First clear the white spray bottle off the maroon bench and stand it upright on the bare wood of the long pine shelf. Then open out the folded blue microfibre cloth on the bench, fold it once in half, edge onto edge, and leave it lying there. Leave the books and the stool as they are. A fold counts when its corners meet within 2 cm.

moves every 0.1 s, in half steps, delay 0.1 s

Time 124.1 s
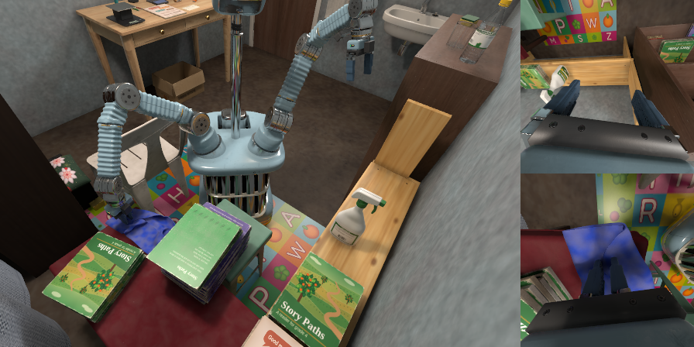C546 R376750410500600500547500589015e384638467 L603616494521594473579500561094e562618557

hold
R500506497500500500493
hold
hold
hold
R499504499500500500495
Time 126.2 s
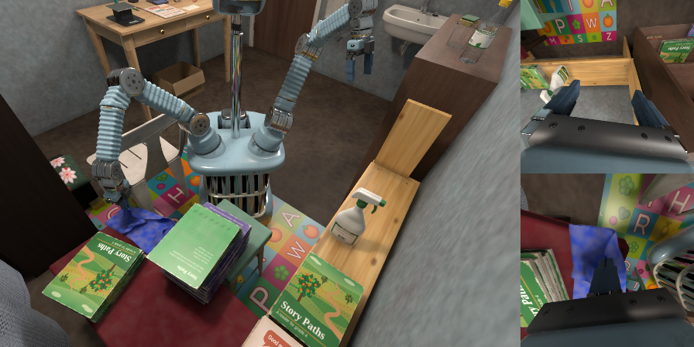C546 R376736418500600500519500598002e387629478 L603616494521594473579500561094e562618557

R505508552503462500500
R505526555503464500500
R506538548501470499500
R506542540500476500500
R506548528500482500500
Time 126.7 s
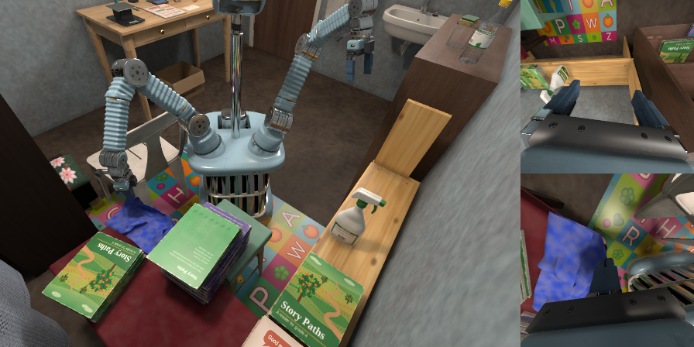C546 R378738432500600500487500599002e389624486 L603616494521594473579500561094e562618557

R504550521500488500500
R503550514500492500500
R503542511500494500500
R503526506500496500500
R501512501
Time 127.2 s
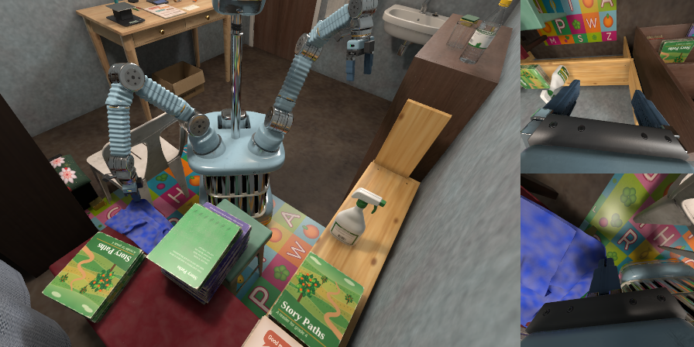C546 R379749437500600500476500597002e385628483 L603616494521594473579500561094e562618557

R499504499
hold
hold
hold
R499504499500500500528
hold
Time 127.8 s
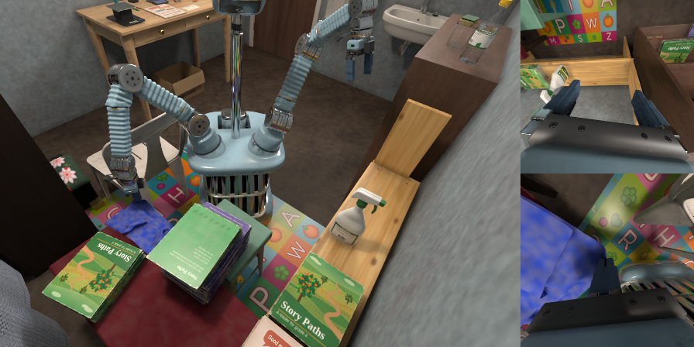C546 R379750438500600500475500597002e385628483 L603616494521594473579500561094e562618557

hold
hold
R500500500
R500480503
R500460503
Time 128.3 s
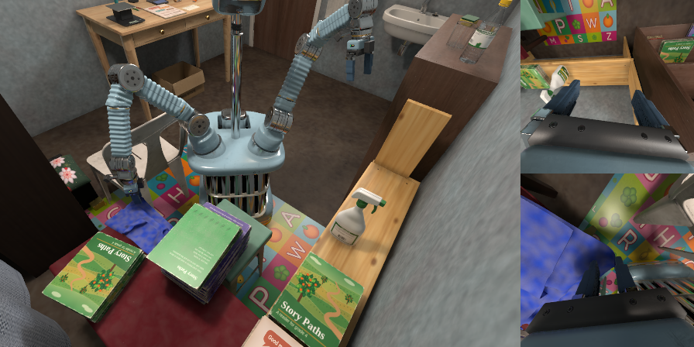C546 R379750438500600500475500597030e385628483 L603616494521594473579500561094e562618557

R497448494501510499500
R493450484501520499500
R488464472500530500500
R487480465500534500500
R486490461501536499500
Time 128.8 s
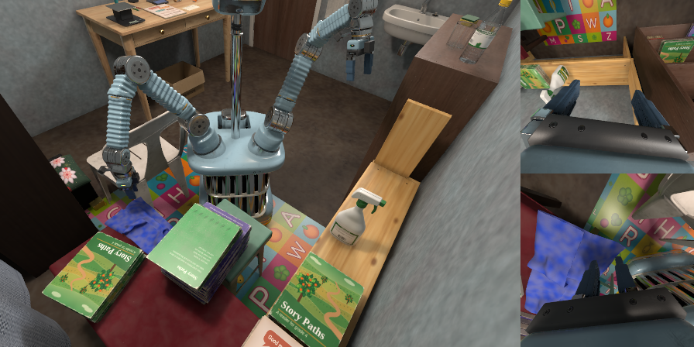C546 R378737435499600500491500600030e390623488 L603616494521594473579500561094e562618557

R486492458501536499500
R486496458500536500500
R486502458500536500500
R486512458500536500500
R487522456500536500500
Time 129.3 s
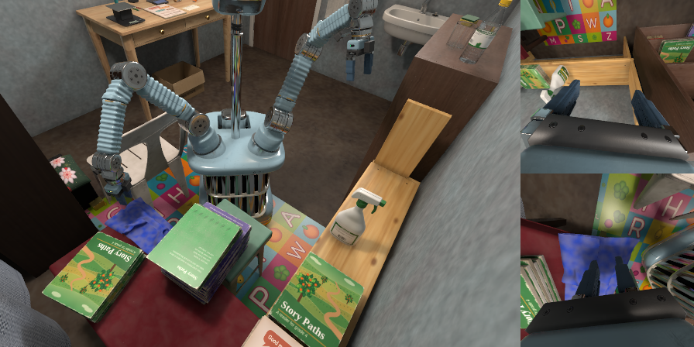C546 R374736424500600500524500597030e388626482 L603616494521594473579500561094e562618557

R487526459500532500500
R487524462500528500500e487520479
R490518470499522501500
R494514480499516501500
hold
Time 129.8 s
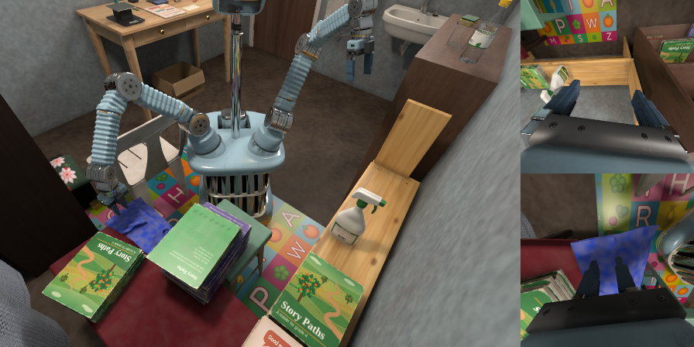C546 R371740415500600500548500588030e384632475 L603616494521594473579500561094e562618557

R499506496
hold
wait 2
R497518500500504500500
R496534501500506500500
R497540500501506499500
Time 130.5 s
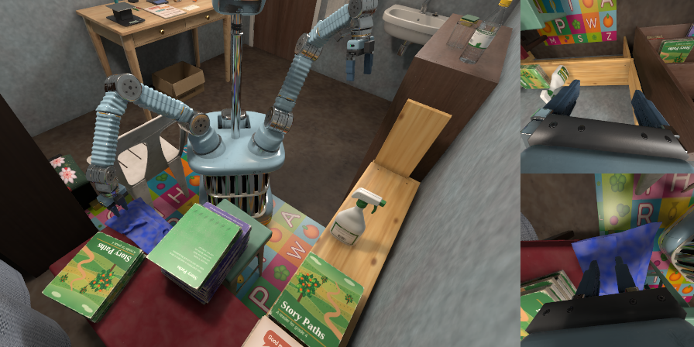C546 R371742415500600500550500587030e384633474 L603616494521594473579500561094e562618557

R499534499
R499530499
R499528499
R499518499
hold
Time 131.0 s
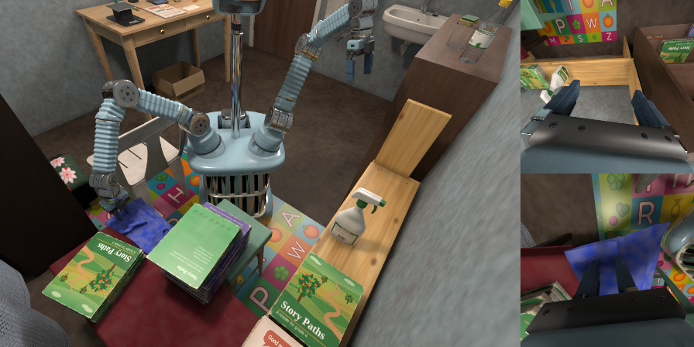C546 R371750415500600500552500585030e382638470 L603616494521594473579500561094e562618557

hold
R499506499500500500492
hold
hold
hold
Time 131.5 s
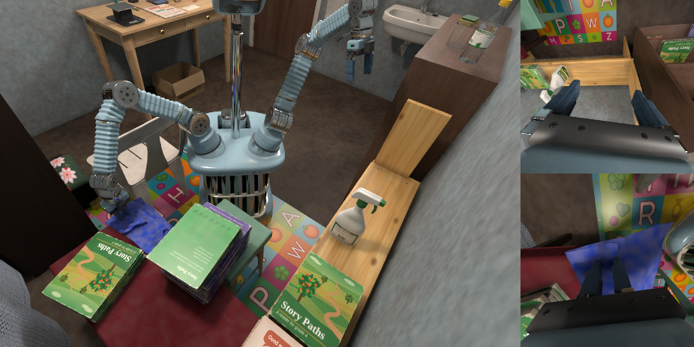C546 R371750415500600500552500585022e382638470 L603616494521594473579500561094e562618557

R501504499500500500492
hold
hold
R499506499
R499506499500500500494
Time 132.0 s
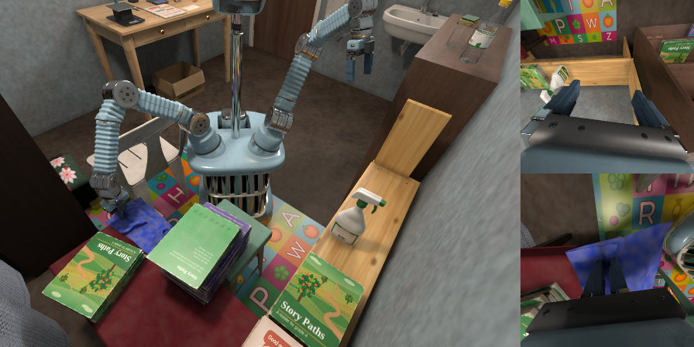C546 R371750415500600500552500585015e382638470 L603616494521594473579500561094e562618557

hold
R499504499
hold
R499504499501500499495
hold
hold
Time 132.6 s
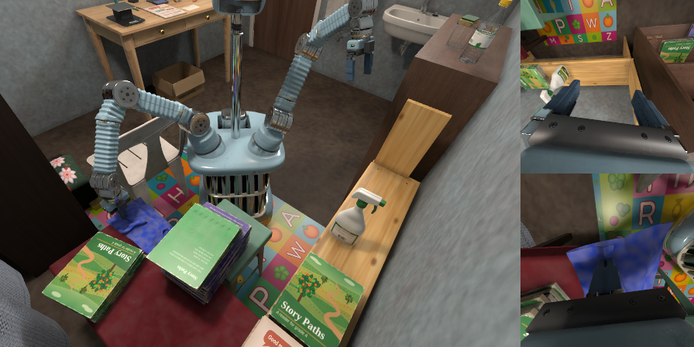C546 R371750415500600500552500585003e382638470 L603616494521594473579500561094e562618557

hold
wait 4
R497482492500498500500
R494460483500496500500
R488446472500494500500
R483446466
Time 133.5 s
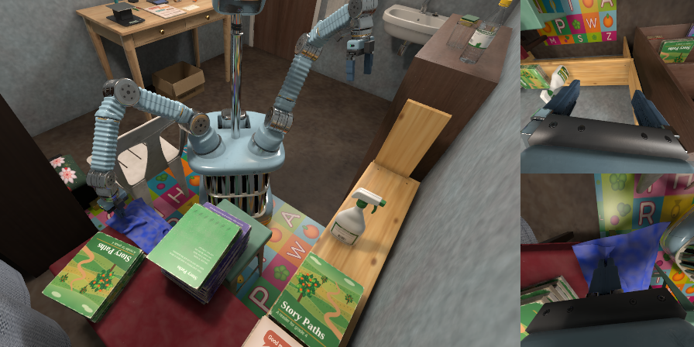C546 R370744413500600500551500586003e383636471 L603616494521594473579500561094e562618557

R478448459
R476452454500498500500
R474458449
R473466445500498500500
R473472439500496500500
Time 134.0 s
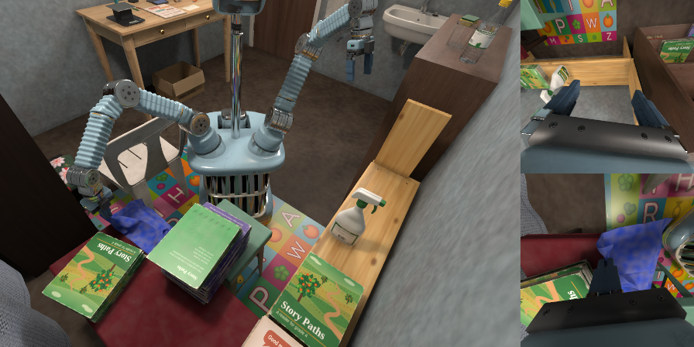C546 R364731402500600500549500587003e383637469 L603616494521594473579500561094e562618557

R473480434500494500500
R473490434501492501500
R473498431500492500500
R474512432499492501500
R475522434499492501500
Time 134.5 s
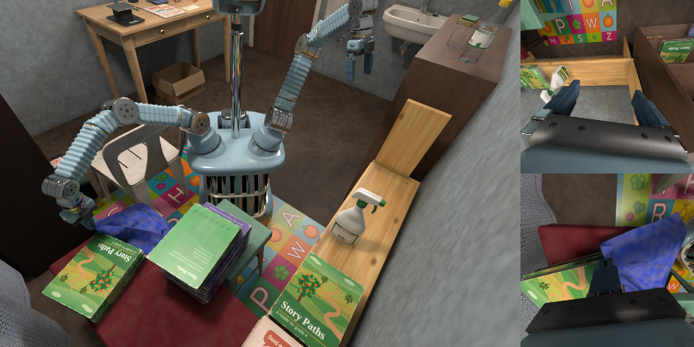C546 R357726385501600501544499590003e382648458 L603616494521594473579500561094e562618557

R478524442
R483520455500496500500
R490514473
hold
hold
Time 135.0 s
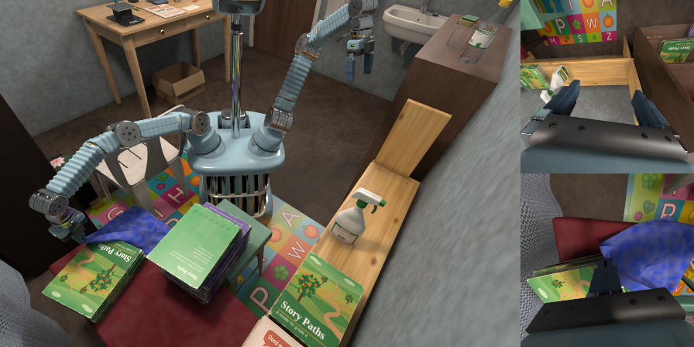C546 R353730374500600500540499592003e384665446 L603616494521594473579500561094e562618557

R497504497
hold
hold
R500512494
R503518491
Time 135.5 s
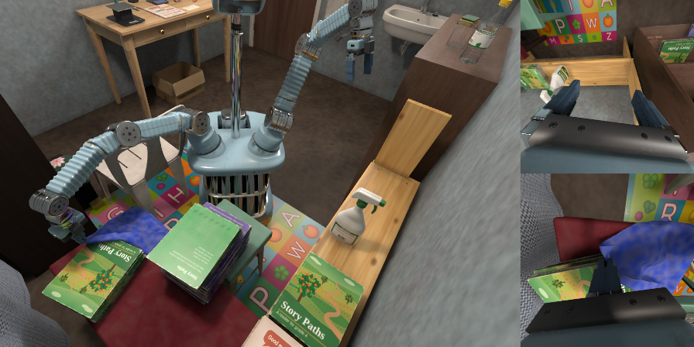C546 R353730374500600500540500592003e384665446 L603616494521594473579500561094e562618557

R503522489
R501518490500500500529
R500514492
hold
hold
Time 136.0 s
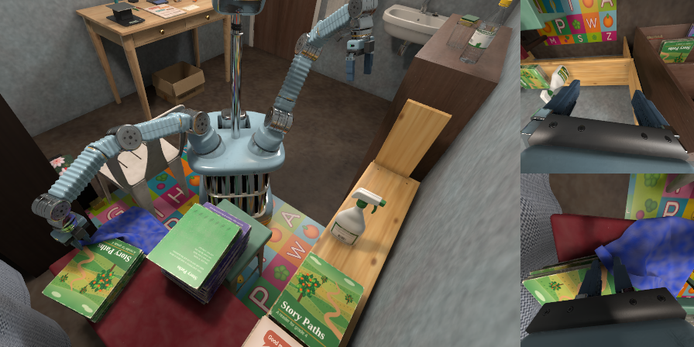C546 R354733373500600500540500592031e385667444 L603616494521594473579500561094e562618557

hold
hold
R497482494
R501460493
R523446500499502499500
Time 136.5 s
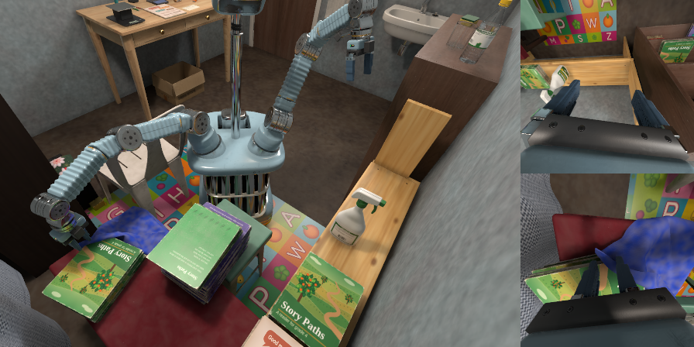C546 R354731372500600500540500592032e385667444 L603616494521594473579500561094e562618557

R548450508499504496500
R574460519497504492500
R591474525497504492500
R596482530497506492500e506416557
R596488530496506490500
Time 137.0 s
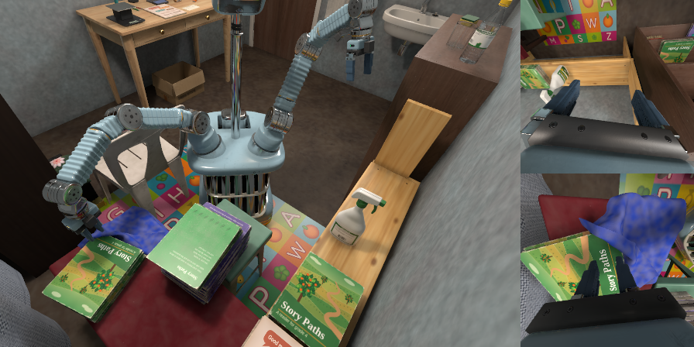C546 R371719376504600497543500590032e387651452 L603616494521594473579500561094e562618557

R596502530497506489500
R598518529497506489500
R595534529497504489500
R591542528496504490500
R584544526496502490500
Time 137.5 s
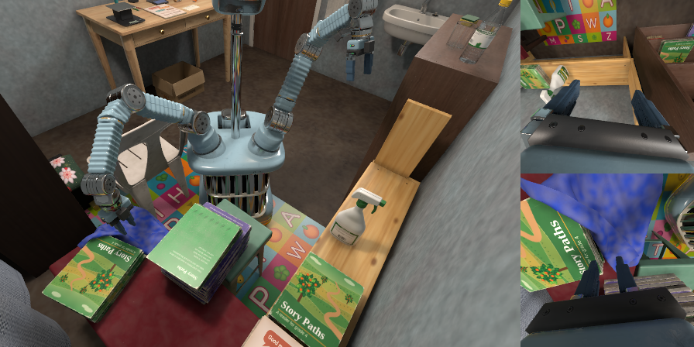C546 R396722384513599493548500588032e390638461 L603616494521594473579500561094e561618557

R575540523497502492500
R560532519499502493500
R541522512499502496500
R520514506
hold
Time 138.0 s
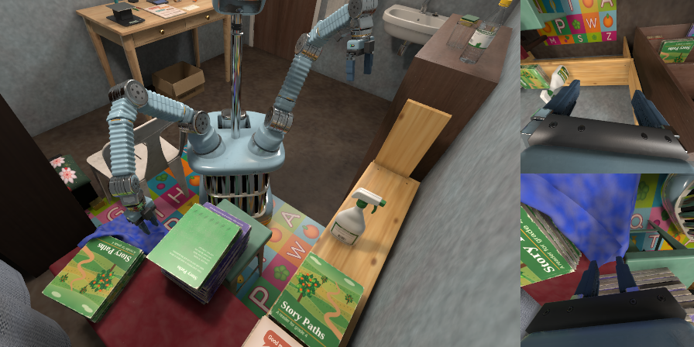C546 R412730389517598490550500587032e392634463 L603616494521594473579500561094e561618557

hold
hold
R500516500503502503500
R503532503506506508500
R506546503509510514500
R506552503510514515500
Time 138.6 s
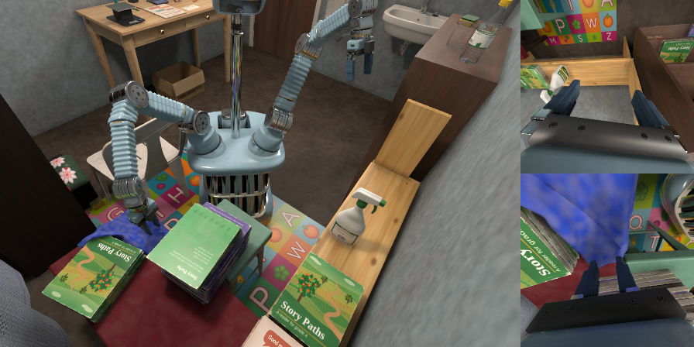C546 R413733390515599492551500586032e393635461 L603616494521594473579500561094e561618557

R507554504511514517500
R506550506510512515500
R504544504507508513500
R501538501504506507500
R500536500
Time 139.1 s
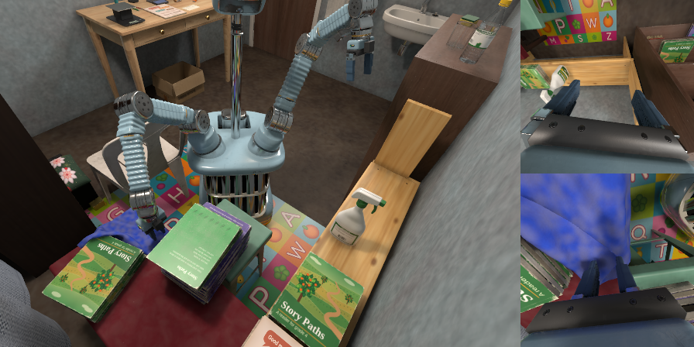C546 R414745391501600499560500580032e399639452 L603616494521594473579500561094e561618557

R499530499
R499520499
R499510499500500500497
R499504499500500500496
R499504499500500500493
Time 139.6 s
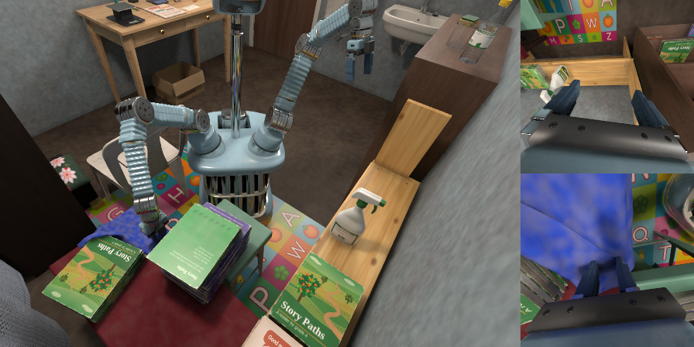C546 R415750391500600500561500579029e400642450 L603616494521594473579500561094e561618557

hold
hold
hold
R499504499500500500492
hold
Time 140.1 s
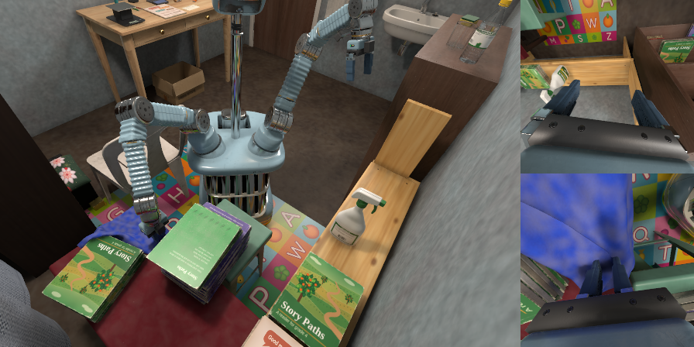C546 R415750391500600500561500579022e400642450 L603616494521594473579500561094e561618557

hold
hold
R500504500501500499494
hold
hold
hold
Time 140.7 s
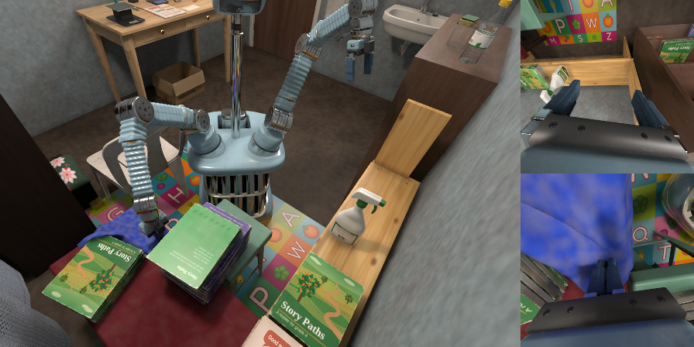C546 R415750391500600500561500579007e400642450 L603616494521594473579500561094e561618557

R500504497500500500495
hold
hold
hold
hold
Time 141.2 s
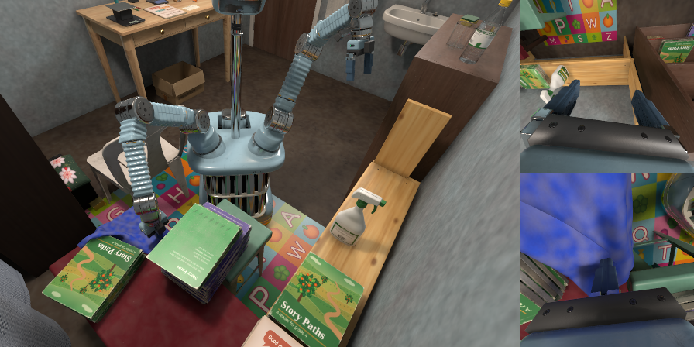C546 R415750391500600500561500579000e400642450 L603616494521594473579500561094e561618557

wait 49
R499506499500500500532
hold
hold
R499504499
hold
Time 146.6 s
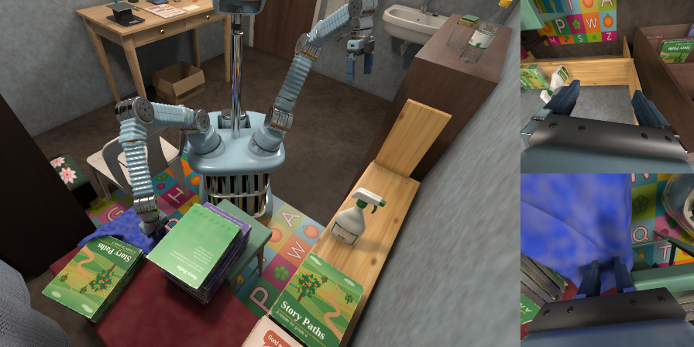C546 R415750391500600500561500579032e400642450 L603616494521594473579500561094e561618557

hold
R497506497
R493508493
R493508490500500500491
hold
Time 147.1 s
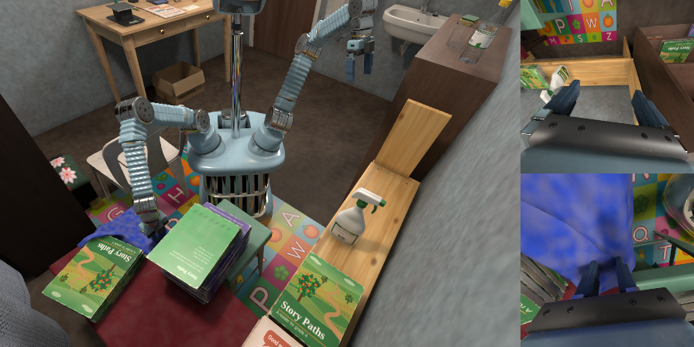C546 R414750391500600500561500579032e400642449 L603616494521594473579500561094e561618557

hold
hold
R499506499500500500492
hold
hold
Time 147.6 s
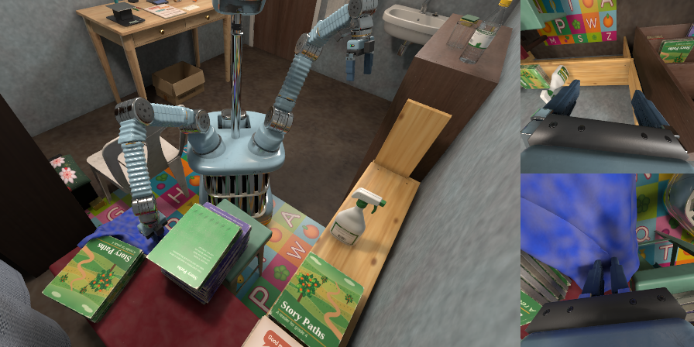C546 R414750390500600500561500579016e399643449 L603616494521594473579500561094e561618557

hold
R500508500501500499493
hold
hold
hold
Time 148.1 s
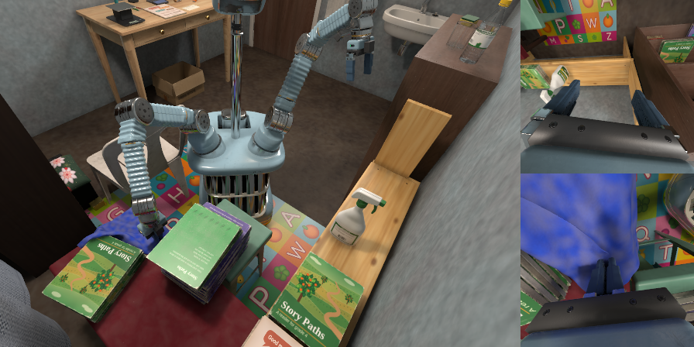C546 R414750390500600500561500579008e399643449 L603616494521594473579500561094e561618557

R499506499501500501495
hold
hold
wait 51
R500500500
R499494499500500500532
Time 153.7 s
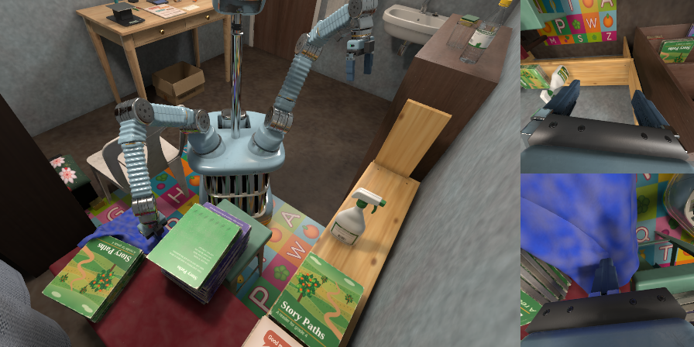C546 R414750390500600500561500579000e400643449 L603616494521594473579500561094e561618557

R493494487
R487500479
R490508482
R497510492
R500512497
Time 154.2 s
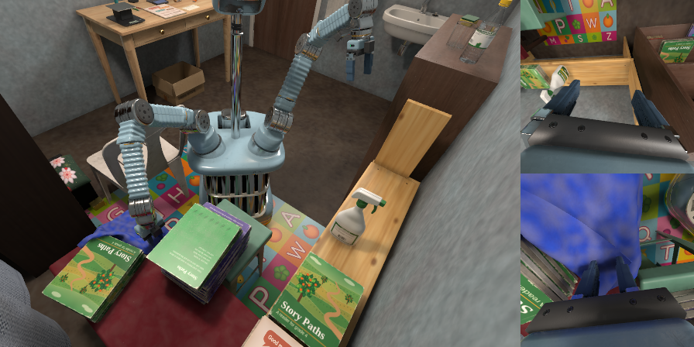C546 R412749387500600500561500579032e399644448 L603616494521594473579500561094e561618557

R500514500
hold
R499508499
R499508499500500500490
R499508499500500500490
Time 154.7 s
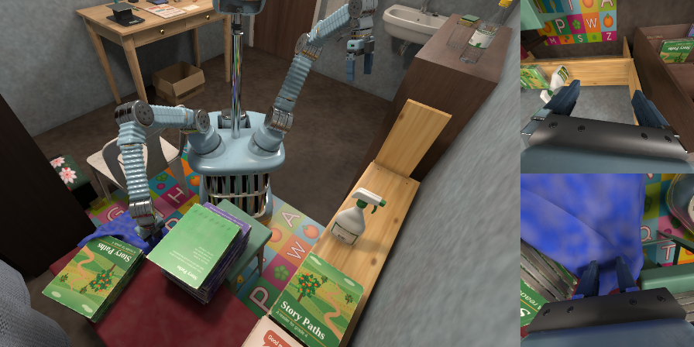C546 R412750387500600500561500579032e399644448 L603616494521594473579500561094e561618557

hold
hold
R499508499501500499493
hold
hold
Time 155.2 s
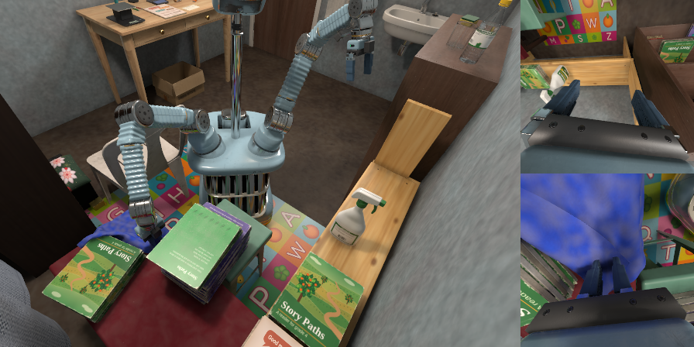C546 R412750387500600500561500579016e399644448 L603616494521594473579500561094e561618557

hold
R500508500500500500492
hold
hold
hold
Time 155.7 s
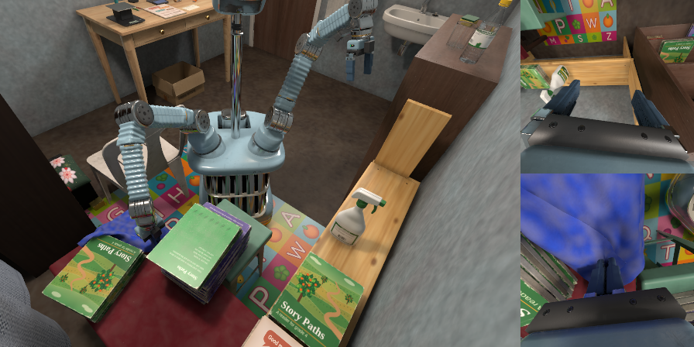C546 R412750387500600500561500579008e399644448 L603616494521594473579500561094e561618557

R499508499500500500495
hold
hold
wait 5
R504492493496500496500
R507476484493500493500
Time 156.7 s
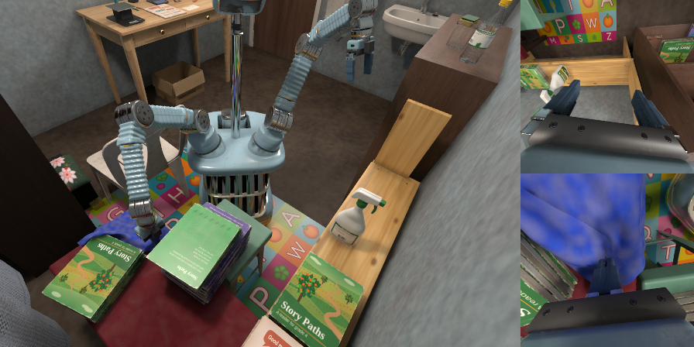C546 R412750387500600500561500579003e399644448 L603616494521594473579500561094e561618557

R510464479490500490500
R510462476490500490500
R504458470486500489500
R501456462483500489500
R495454456480500489500
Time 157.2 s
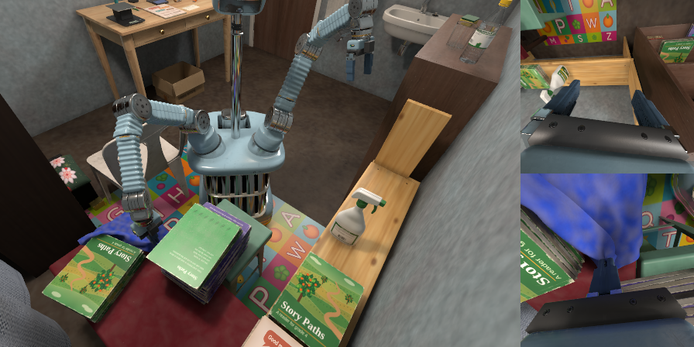C546 R414741382507599491561503579003e397641452 L603616494521594473579500561094e561618557

R491456452480500489500
R488462449479500490500
R485470446479500493500
R483480444480500497500
R478488442480502500500
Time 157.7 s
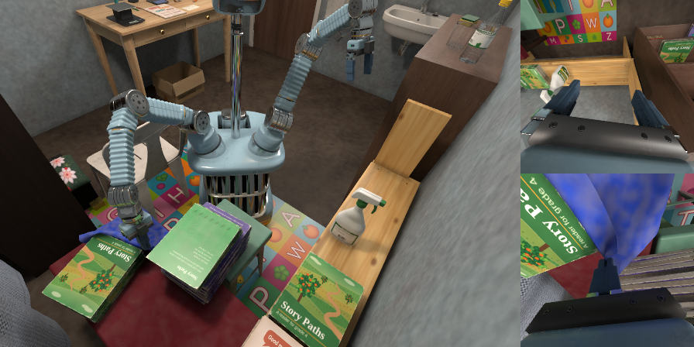C546 R412729370515595473562512578002e394640455 L603616494521594473579500561094e562618557

R480494444480502503500
R480498446482502504500
R481504451487502504500
R481508456490502504500
R483510463493502504500
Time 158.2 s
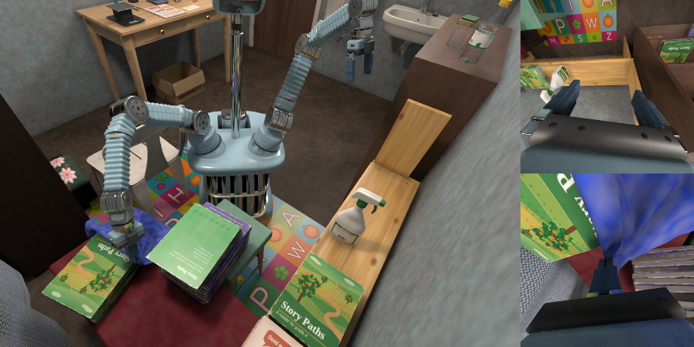C546 R406727355513590458562525574002e394644452 L603616494521594473579500561094e561618557

R481510465493502504500
R483512466493502504500
R484514465493502504500
R484512465493502504500
R484512468493502504500
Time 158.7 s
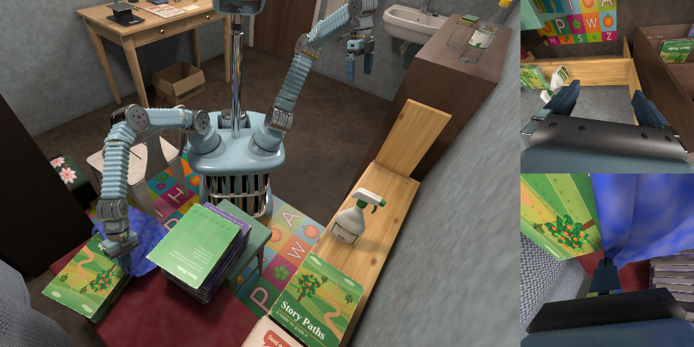C546 R402729346509588453562532571002e394649448 L603616494521594473579500561094e561618558

R489508480
hold
hold
hold
R500506497500500500523
hold
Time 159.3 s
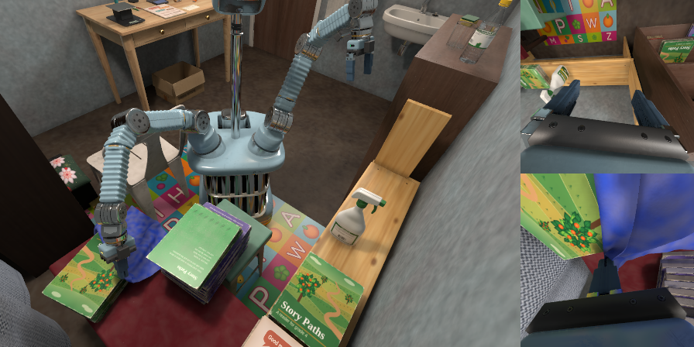C546 R400730343507587450562535570002e395651446 L603616494521594473579500561094e561618558

hold
hold
R499504499500500500520
hold
hold
